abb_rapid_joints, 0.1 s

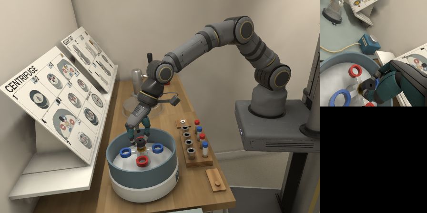R joints -25 36 15 74 -4 35 -8, 521 362 149, 0 0 -100, 71 71 0, 14, tips 14 20 104, 13 56 105, 6 38 53. Torso joints 530. Base. Camera 339 905 563, 17 -87 -47, -99 -15 -9
MoveAbsJ [-25.0,35.8,15.1,73.9,-4.2,34.6,-7.9], vmax, fine, tool0;
g_MoveTo 14.0;
Set_thumb [13.5,20.2,104.0];
Set_index [13.5,56.0,105.5];
Set_middle [5.7,37.6,52.8];
Set_torso [529.9];
Set_base [0.0,0.0,0.0];

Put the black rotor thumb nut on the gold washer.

MoveAbsJ [-25.0,35.8,15.1,73.8,-4.2,34.7,-7.9], vmax, fine, tool0;
g_MoveTo 18.7;
Set_thumb [13.5,15.2,104.0];
Set_index [13.5,61.0,105.5];
Set_middle [5.7,37.6,54.8];
Set_base [0.0,0.1,0.0];
